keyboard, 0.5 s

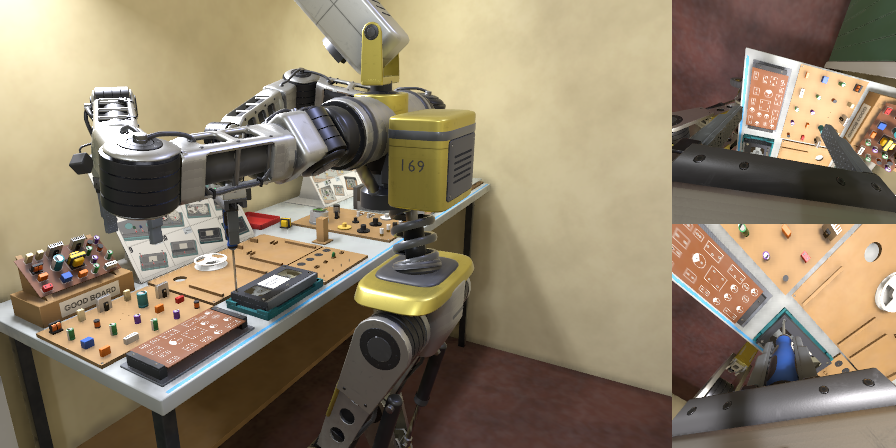R -228 338 1015, 0 100 0, -44 0 90, 25. L -356 262 827, 0 100 0, -84 0 54, 110. Base. Camera 1304, -1 30 95, 100 2 0

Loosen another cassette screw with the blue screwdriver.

R> a1 w2 q64 x25
